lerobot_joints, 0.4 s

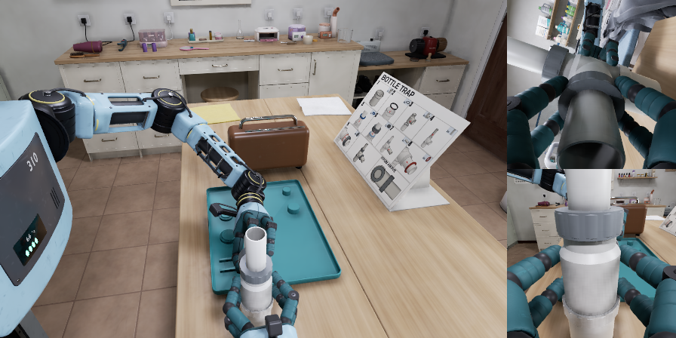R joints 40 55 -59 95 -21 58 168, 451 -82 140, -2 100 0, 100 2 0, 46, tips 19 -32 131, 19 30 130, -19 30 131, -19 -32 131. L joints 74 43 -103 90 10 48 77, 457 -16 139, -9 -100 0, -34 3 -94, 40, tips 19 28 130, 19 -28 131, -19 -29 131, -19 29 131. Torso joints 705. Base. Camera 398 -419 608, 12 83 -55, 99 -15 -1
{"right_j1.pos": 39.9, "right_j2.pos": 55.4, "right_j3.pos": -59.2, "right_j4.pos": 94.7, "right_j5.pos": -20.7, "right_j6.pos": 57.6, "right_j7.pos": 167.9, "right_grip.pos": 41, "right_thumb_x.pos": 18.8, "right_thumb_y.pos": -32.4, "right_thumb_z.pos": 130.8, "right_index_x.pos": 18.6, "right_index_y.pos": 30.0, "right_index_z.pos": 130.4, "right_middle_x.pos": -18.6, "right_middle_y.pos": 30.3, "right_middle_z.pos": 130.6, "right_ring_x.pos": -18.6, "right_ring_y.pos": -32.2, "right_ring_z.pos": 130.8, "left_j1.pos": 74.2, "left_j2.pos": 42.9, "left_j3.pos": -103.3, "left_j4.pos": 90.3, "left_j5.pos": 10.2, "left_j6.pos": 48.3, "left_j7.pos": 77.1, "left_grip.pos": 36, "left_thumb_x.pos": 19.2, "left_thumb_y.pos": 27.9, "left_thumb_z.pos": 130.1, "left_index_x.pos": 18.6, "left_index_y.pos": -28.4, "left_index_z.pos": 130.5, "left_middle_x.pos": -18.6, "left_middle_y.pos": -29.2, "left_middle_z.pos": 130.7, "left_ring_x.pos": -18.6, "left_ring_y.pos": 29.2, "left_ring_z.pos": 130.5, "t1.pos": 705.3, "forward.pos": 0.0, "left.pos": 0.0, "turn_left.pos": 0.0}

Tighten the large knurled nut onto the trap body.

{"right_j1.pos": 39.9, "right_j2.pos": 55.4, "right_j3.pos": -59.2, "right_j4.pos": 94.7, "right_j5.pos": -20.7, "right_j6.pos": 57.6, "right_j7.pos": 168.0, "right_grip.pos": 28, "right_thumb_x.pos": 18.8, "right_thumb_y.pos": -9.7, "right_thumb_z.pos": 125.4, "right_index_x.pos": 19.6, "right_index_y.pos": -4.4, "right_index_z.pos": 115.7, "right_middle_x.pos": -17.6, "right_middle_y.pos": -3.9, "right_middle_z.pos": 117.0, "right_ring_x.pos": -17.6, "right_ring_y.pos": 3.7, "right_ring_z.pos": 116.9, "left_j1.pos": 63.9, "left_j2.pos": 43.7, "left_j3.pos": -89.4, "left_j4.pos": 90.2, "left_j5.pos": -3.7, "left_j6.pos": 48.0, "left_j7.pos": 25.5, "left_grip.pos": 22, "left_thumb_x.pos": 18.6, "left_thumb_y.pos": 5.6, "left_thumb_z.pos": 122.8, "left_index_x.pos": 18.6, "left_index_y.pos": 5.4, "left_index_z.pos": 116.3, "left_middle_x.pos": -18.6, "left_middle_y.pos": 5.6, "left_middle_z.pos": 116.4, "left_ring_x.pos": -18.6, "left_ring_y.pos": -5.1, "left_ring_z.pos": 116.0, "t1.pos": 705.3, "forward.pos": 0.1, "left.pos": -0.1, "turn_left.pos": 0.0}
